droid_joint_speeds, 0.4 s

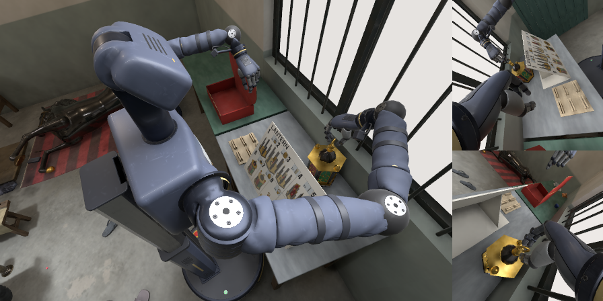R joints 77 28 -78 66 111 -74 -67, 593 -93 1057, 0 0 -100, -15 99 0, 20, tips 15 28 125, 23 62 126, 6 64 126, -10 40 66, -22 39 60. L joints 83 71 -80 97 125 -75 -68, 470 296 1128, 0 -7 -100, -1 100 -7, 7, tips 16 -31 125, 15 -62 126, 6 -44 75, -10 -40 66, -22 -39 60. Torso joints 814. Base. Camera 52 -373 1733, 21 57 -79, 85 -51 -14

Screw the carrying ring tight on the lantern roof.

[0.00, 0.00, 0.00, 0.01, 0.00, 0.00, 0.00, 0.97, 0.000, 0.015, 0.000, 0.000, -0.022, 0.001, 0.000, -0.018, 0.000, 0.000, 0.000, 0.000, 0.000, 0.000, 0.000, 0.00, 0.00, 0.00, 0.01, 0.00, 0.00, 0.00, 0.93, 0.000, 0.000, 0.000, 0.000, 0.000, 0.000, 0.000, 0.000, 0.000, 0.000, 0.000, 0.000, 0.000, 0.000, 0.000, 0.000, 0.000, 0.000, 0.000]
